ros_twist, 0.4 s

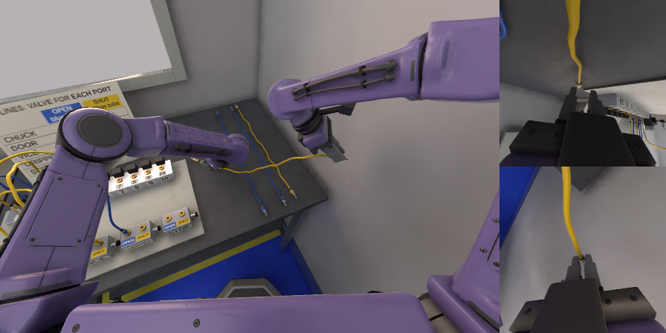R 435 -245 1113, -18 -71 -68, 97 -24 0, 11. L 583 154 914, 36 60 -71, -86 52 0, 24. Base. Camera 124 -2 1487, 60 -2 -80, -3 -100 0

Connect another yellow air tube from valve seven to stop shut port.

right_twist: {linear: {x: 0.000, y: 0.000, z: 0.000}, angular: {x: 0.00, y: 0.00, z: 0.00}}
right_gripper: {position: 0.000}
left_twist: {linear: {x: 0.057, y: 0.073, z: -0.040}, angular: {x: 0.00, y: 0.00, z: 0.17}}
left_gripper: {position: 0.024}
cmd_vel: {linear: {x: 0.000, y: 0.000}, angular: {z: 0.000}}
